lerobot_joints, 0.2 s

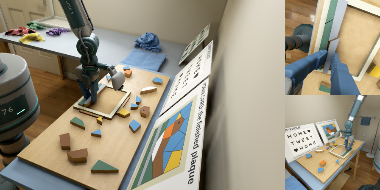R joints -37 35 126 -1 18 113, 375 253 48, 1 0 -100, 97 24 0, 16. Torso joints 255. Camera 887 -199 554, -41 71 -58, 83 55 9
{"j1.pos": -36.5, "j2.pos": 35.2, "j3.pos": 126.1, "j4.pos": -1.0, "j5.pos": 18.4, "j6.pos": 113.4, "grip.pos": 18, "t1.pos": 255.0}

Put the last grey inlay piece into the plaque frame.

{"j1.pos": -36.5, "j2.pos": 35.1, "j3.pos": 126.4, "j4.pos": -1.0, "j5.pos": 18.1, "j6.pos": 113.3, "grip.pos": 16, "t1.pos": 255.0}
